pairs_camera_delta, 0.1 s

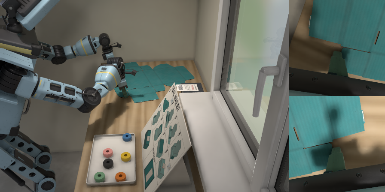R -107 -2 1706, 23 82 53, 25 47 -84, 0. L -210 -192 2033, 22 81 55, 26 49 -83, 0. Base. Camera 876, -2 -86 -51

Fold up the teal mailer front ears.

R: position x=-2 y=-7 z=+3 rotation rx=+0.5 ry=-0.3 rz=+0.0 grip=+1 | L: position x=+2 y=-1 z=-7 rotation rx=-0.8 ry=+0.2 rz=+0.1 | base forward=+0 left=+0 turn_left=+0.0
